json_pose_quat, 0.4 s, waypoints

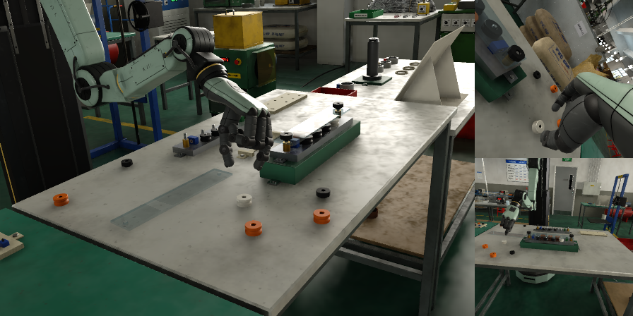R 690 16 82, 13 -31 -94, 98 20 6, 27, tips 19 24 149, 20 88 150, 8 52 89, -14 48 79. Base. Camera 1269 -639 435, -63 69 -37, 76 65 -6
{"arm": {"position": [0.690, 0.016, 0.082], "rotation": [0.151, 0.626, 0.761, -0.083], "gripper": 0.027, "thumb": [0.019, 0.024, 0.149], "index": [0.020, 0.088, 0.150], "middle": [0.008, 0.052, 0.089], "ring": [-0.014, 0.048, 0.079]}, "base": [0.000, 0.000, 0.000]}

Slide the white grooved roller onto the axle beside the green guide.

{"arm": {"position": [0.713, -0.003, 0.043], "rotation": [0.154, 0.620, 0.765, -0.082], "middle": [0.007, 0.052, 0.089]}}
